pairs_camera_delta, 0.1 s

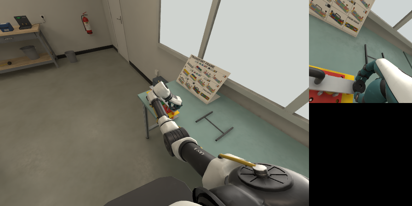R 138 34 831, 0 70 71, 98 -14 13, 22, tips 11 28 124, 23 64 125, 6 67 125, -10 42 56, -22 41 52. Base. Head -22 45. Camera 1558, 0 -70 -71

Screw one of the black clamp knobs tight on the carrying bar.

position x=+1 y=+2 z=-1 rotation rx=-0.1 ry=+12.0 rz=+12.1 grip=-15 thumb thumb_x=+10 thumb_y=+30 thumb_z=-12 index index_x=-2 index_y=-11 index_z=-3 middle middle_x=-1 middle_y=-16 middle_z=-7 ring ring_x=-1 ring_y=+1 ring_z=-1 little little_x=+0 little_y=+1 little_z=-1 | base forward=+0 left=+0 turn_left=+0.0
